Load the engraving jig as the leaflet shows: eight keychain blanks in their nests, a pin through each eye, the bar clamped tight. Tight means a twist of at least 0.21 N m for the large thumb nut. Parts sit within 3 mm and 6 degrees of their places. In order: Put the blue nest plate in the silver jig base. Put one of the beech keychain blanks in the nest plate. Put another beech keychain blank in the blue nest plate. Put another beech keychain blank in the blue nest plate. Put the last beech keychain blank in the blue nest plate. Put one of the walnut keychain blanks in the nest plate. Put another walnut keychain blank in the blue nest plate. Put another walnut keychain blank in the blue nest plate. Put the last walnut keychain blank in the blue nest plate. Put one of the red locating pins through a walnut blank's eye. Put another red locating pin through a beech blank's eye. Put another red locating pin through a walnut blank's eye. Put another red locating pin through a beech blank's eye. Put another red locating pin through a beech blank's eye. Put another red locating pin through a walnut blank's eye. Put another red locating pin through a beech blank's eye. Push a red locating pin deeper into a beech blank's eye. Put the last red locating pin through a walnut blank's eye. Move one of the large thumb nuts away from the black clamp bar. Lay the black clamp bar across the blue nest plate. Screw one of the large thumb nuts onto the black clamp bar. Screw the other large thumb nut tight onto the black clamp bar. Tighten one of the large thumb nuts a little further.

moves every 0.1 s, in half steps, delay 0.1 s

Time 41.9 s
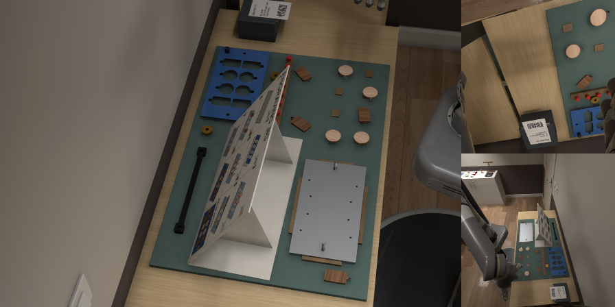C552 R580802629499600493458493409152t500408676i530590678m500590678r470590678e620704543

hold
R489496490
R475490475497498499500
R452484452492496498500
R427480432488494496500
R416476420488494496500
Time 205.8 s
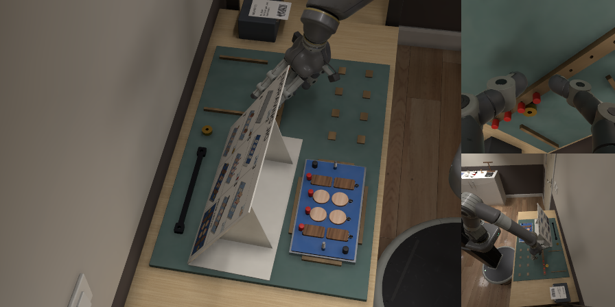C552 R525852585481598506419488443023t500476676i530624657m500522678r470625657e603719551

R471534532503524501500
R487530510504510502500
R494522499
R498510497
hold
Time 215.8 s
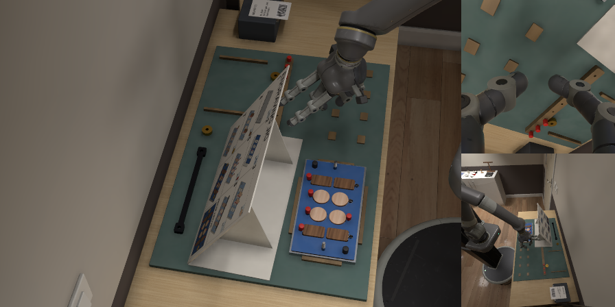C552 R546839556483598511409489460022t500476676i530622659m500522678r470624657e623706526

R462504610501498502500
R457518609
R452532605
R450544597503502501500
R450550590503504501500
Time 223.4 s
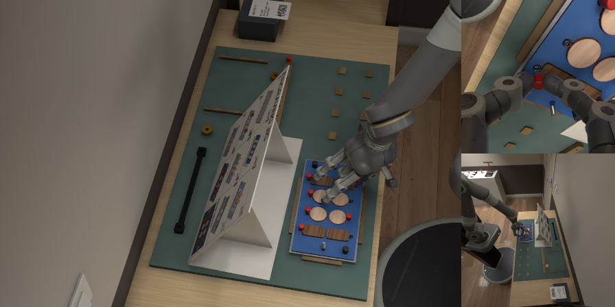C552 R559855510483598512408489461008t500484675i530596676m500515678r470595677e618706514

R503508501
R503508501i500499500
R500510500t500505499
R500510500
R501510502t500504499
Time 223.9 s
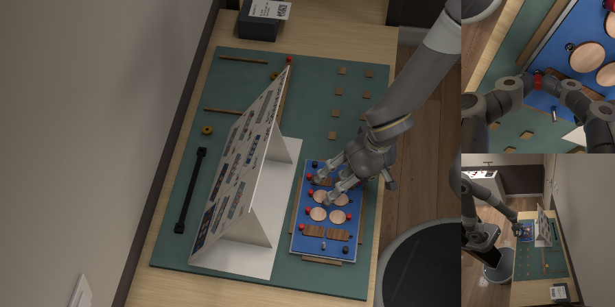C552 R559858510483598512408489461004t500485675i530594677m500512677r470595677e616707513

hold
Rt500505498
hold
Rm500494498
R500500500t500504499m500496499
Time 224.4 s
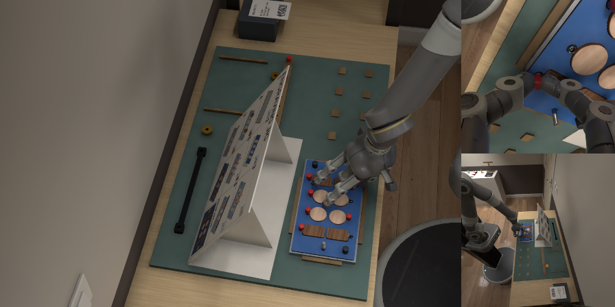C552 R560859510483598512408489461002t500485675i530594676m500511677r470595677e614708513

Rt500501500m500498500
Rt500499500m500501500
Rt500498500m500502500
Rt500497499m500503499
Rt500497499m500504500
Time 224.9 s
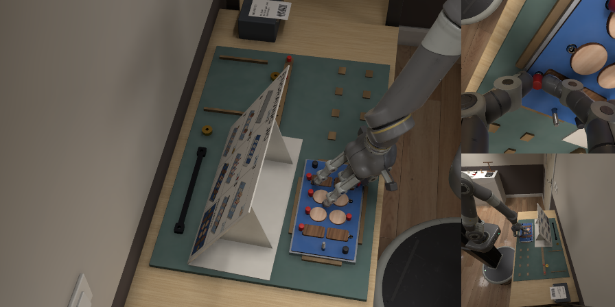C552 R560859510483598512408489461008t500482676i530594676m500513677r470595677e615708513

Rt500494500i500515492m500507501r500515492
Ri500520489m500508501r500517491
Ri500520488m500509502r500517490
Ri500516488m500508502r500515489
R500500500i500511491r500513490
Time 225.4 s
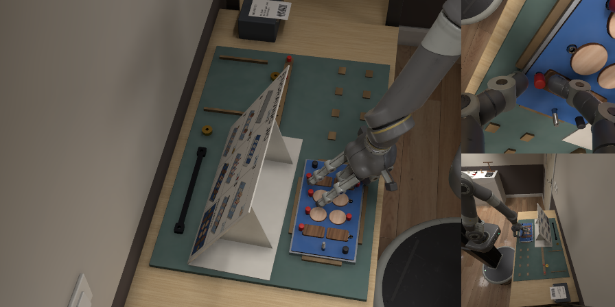C552 R560859510483598512408489461022t500476676i530614665m500522677r470612667e615708513

R500498500i500508494m500502501r500510492
R500494500
R499486498m500498500r500502498
R499480498m500497500
R499480506
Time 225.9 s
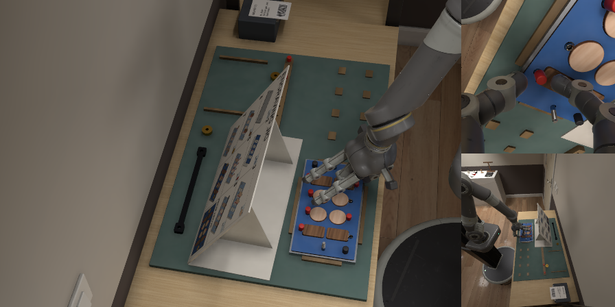C552 R559857510483598512409489461025t500476676i530625657m500524679r470624658e616707513

R495482515
R490482537
R482478563
R477480592
R472484611
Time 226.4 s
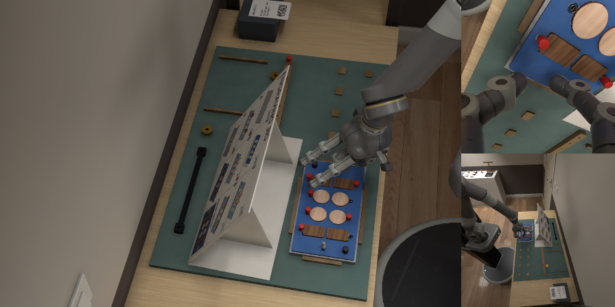C552 R556851520483598512409489461023t500476676i530624657m500522679r470624657e622706516

R469486618
R467488614
R468488612
R465488611
R463494612
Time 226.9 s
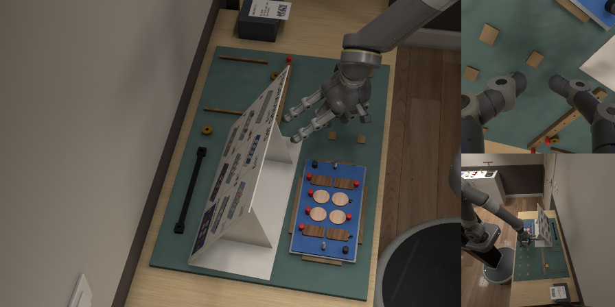C552 R549848549483598511408489461023t500476676i530624657m500522679r470624657e618707525

R459500612
R456502612
R458502611
R459504608
R459508608
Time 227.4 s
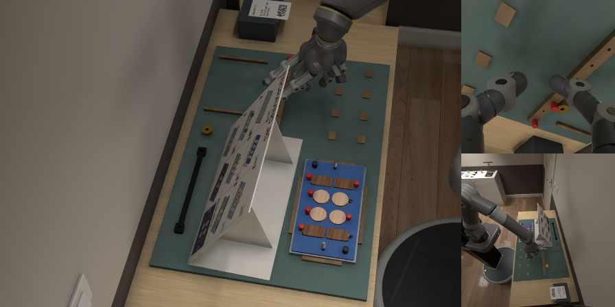C552 R536847584484598511408489461023t500476676i530624657m500522679r470624657e608713538

R456516612
R453520614
R458520603
R469518583
R480514552
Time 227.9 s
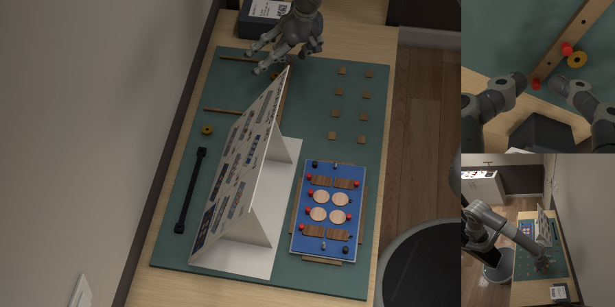C552 R525852614484598511408489461023t500476676i530624657m500522679r470624657e597725556

R491510527
R496504509
hold
hold
hold
R499514498
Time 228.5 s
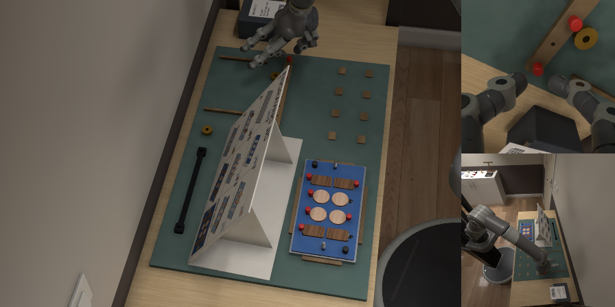C552 R523854619483598512408489461023t500476676i530624657m500522679r470624657e594730561

R499528498
R499524498
R500512500
R500508500
R500510500
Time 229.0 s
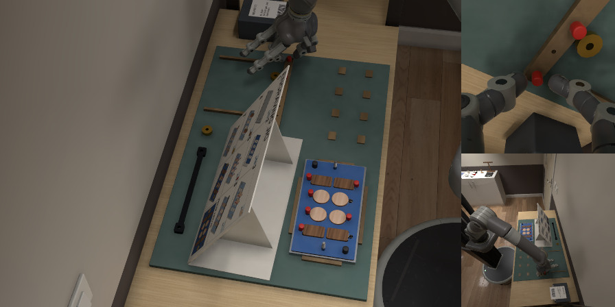C552 R523858619483598512408489461023t500476676i530624657m500522679r470624657e593732562

hold
R502502499
hold
hold
Rt500505500m500495500
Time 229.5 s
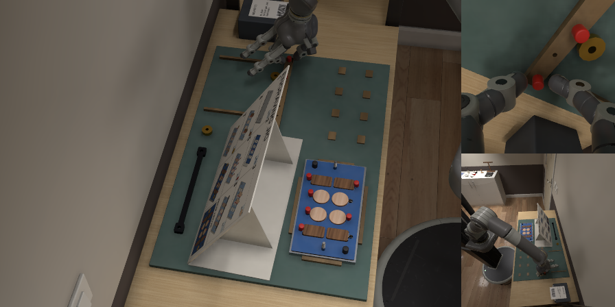C552 R523860619483598512408489461023t500476676i530624657m500522679r470624657e592732562

R500498500m500494500
Rt500505500m500494500
Rt500505500m500494500
Rt500505500m500494500
R500498500t500501500m500498499
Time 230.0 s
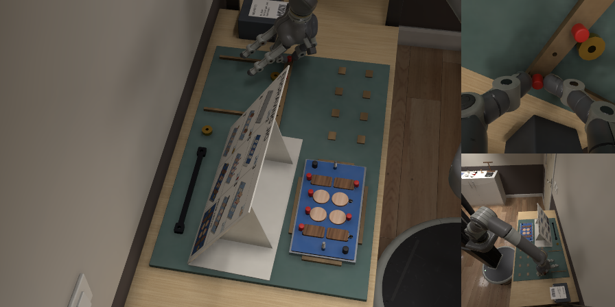C552 R523860619483598512408489461010t500482676i530624657m500515679r470624657e592732562

R500496500t500503499m500494497r500499501
R500492500t500506497i500496503m500489495r500493506
R500488500t500508496i500492507m500487494
R501482502m500488495r500492506
R498478501i500492506m500487495r500492506
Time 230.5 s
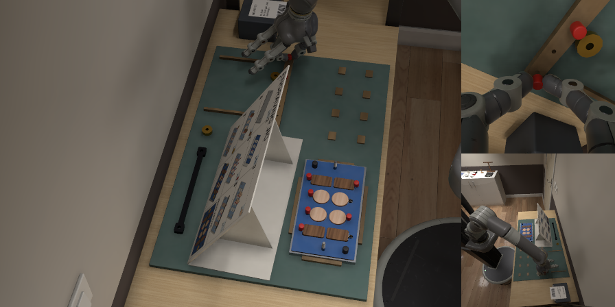C552 R523858619483598512408489461008t500483676i530620661m500514678r470619662e593732562

R500476500i500492506r500492506
R501478494i500492506r500492505
R507480484i500492505r500492505
R518482453i500495503r500492505
R530484423r500492505
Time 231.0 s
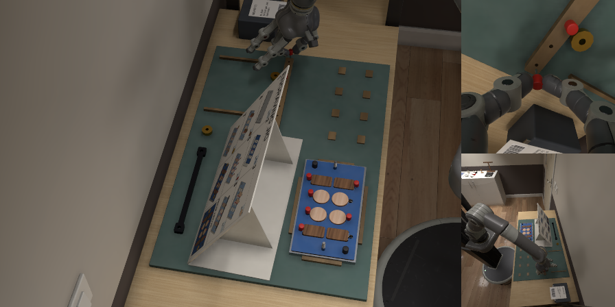C552 R524852616483598512408489461008t500483675i530607671m500514678r470606670e595728560

R538486399i500496502r500492504
R542492389
R542496389i500495503
R542496389i500495502r500497501
R543494391
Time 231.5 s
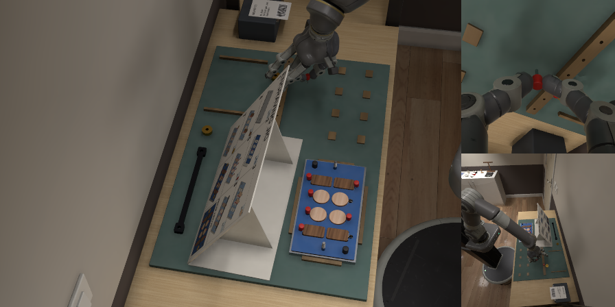C552 R534849587482598512409488461008t500483675i530602674m500514678r470597675e604716544

R546494392
R544498388i500496502
R536500384
R529502383
R524506384
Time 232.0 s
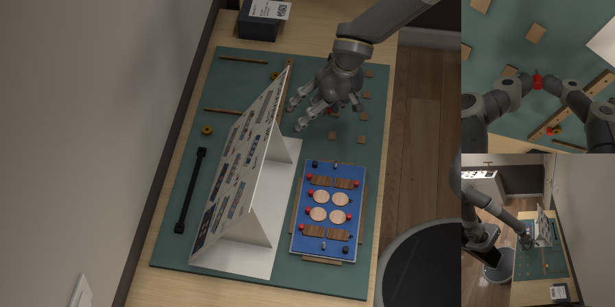C552 R546848556482598512408488461008t500483675i530595676m500514678r470595676e615708528

R521508381
R517508379
R513508381
R516506385
R520504384
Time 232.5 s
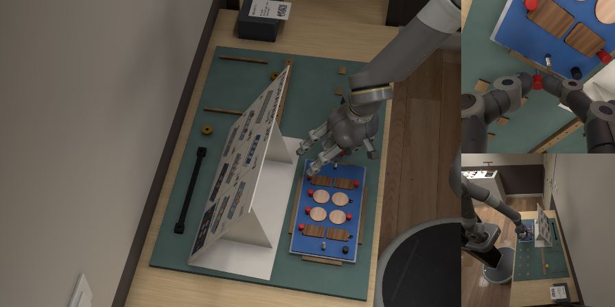C552 R550850526483598513408489461008t500483675i530595677m500514678r470595676e618706518

R520500389
R516502412
R509502443
R504502472
hold
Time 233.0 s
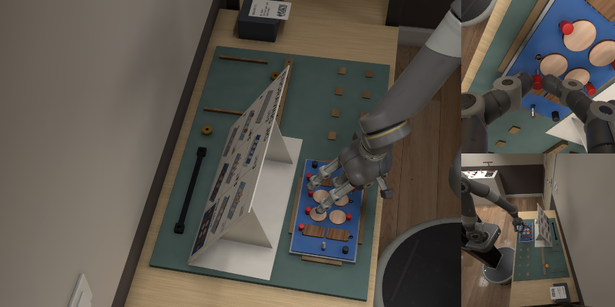C552 R555851499483598513408489461008t500483675i530595677m500514678r470595676e618707511

hold
hold
R499510498
R498518497
R496516498
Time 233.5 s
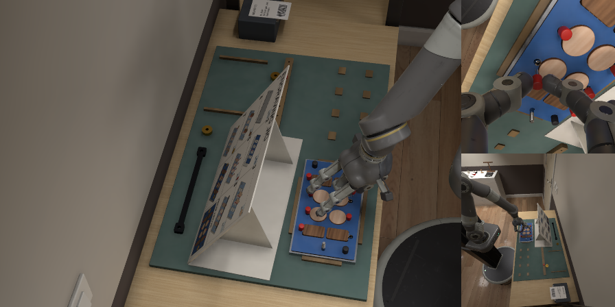C552 R555852498483598512408489461008t500483675i530595677m500514678r470595676e617707511

R498512501
hold
hold
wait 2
R500502500t500507498m500489496
R499504498
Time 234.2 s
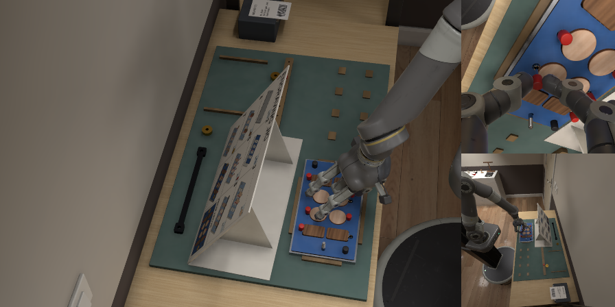C552 R554854498483598512408489461008t500483675i530595677m500514678r470595676e614708510

R499504498t500506498m500490496
R500506500
R501508502
R501508502
R500500500m500490497
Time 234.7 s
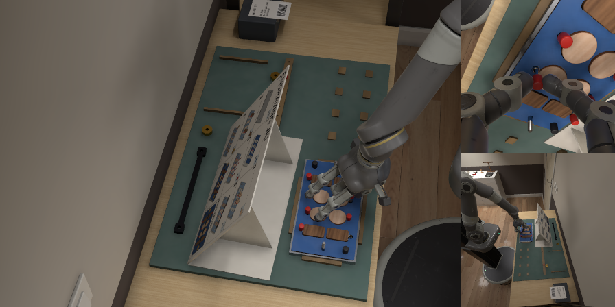C552 R554856498483598512408489461008t500483676i530595677m500514678r470595676e613708510

R500498500
hold
hold
hold
hold
R500498500
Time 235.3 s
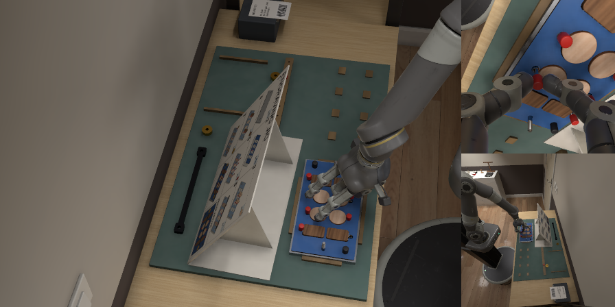C552 R554855498483598512408489461008t500483675i530595677m500514678r470595676e613708510

R500494500m500489496
R500488500
R502484499
hold
R500496500
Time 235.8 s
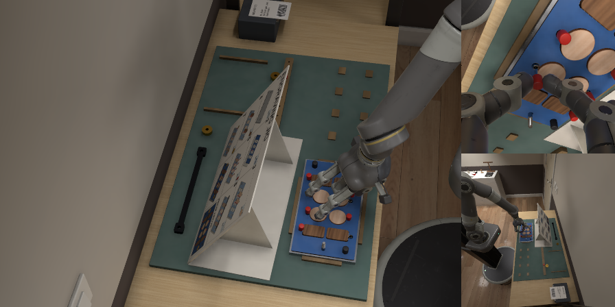C552 R554854498483598512408489461008t500483675i530595677m500514679r470595676e615708510

hold
hold
R500506500501500502500
R500512500502500503500
hold
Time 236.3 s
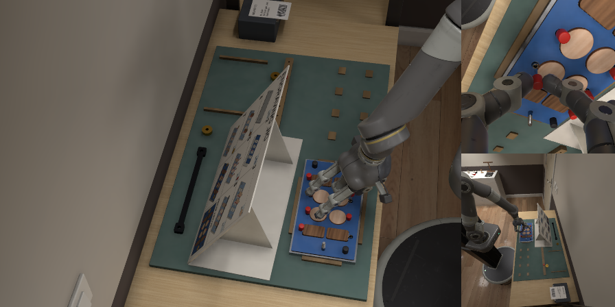C552 R554853498483598512409488461008t500483675i530595677m500514679r470595676e615708510

R500502500
hold
hold
hold
R499502503
R499504503
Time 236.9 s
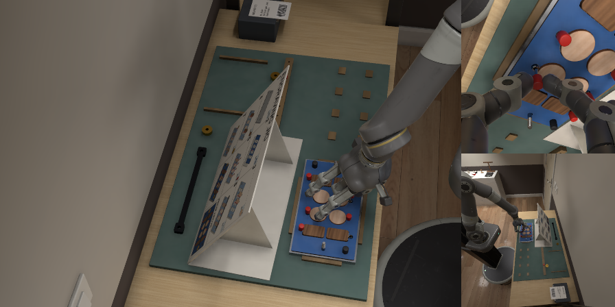C552 R554854498482597513409488461008t500483675i530595677m500514679r470595676e614708509

R501506502
R500508500
R500510500m500490496
R500510500
R503510501
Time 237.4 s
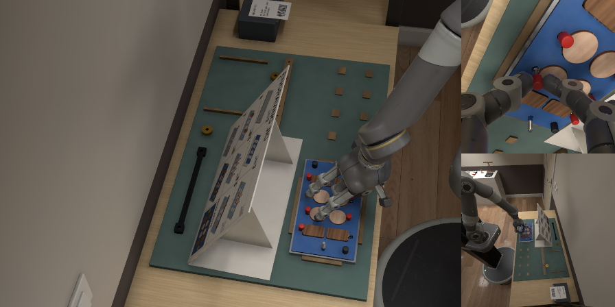C552 R554856498482597513409488461008t500483675i530595677m500514679r470595676e612709509

R503510501
R500510500
R500506500
R501500502
hold
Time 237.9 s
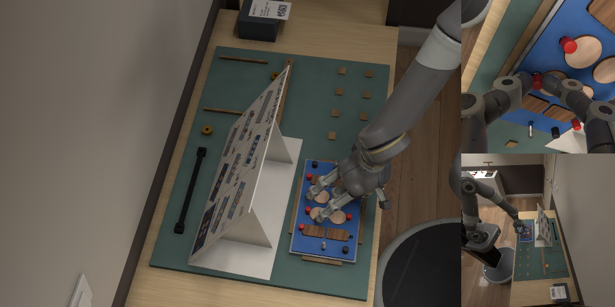C552 R554858498481597513409488461008t500483676i530595677m500514678r470595676e611709508

R500500500
hold
hold
hold
Rt500504499m500493498
Rt500501500m500498500
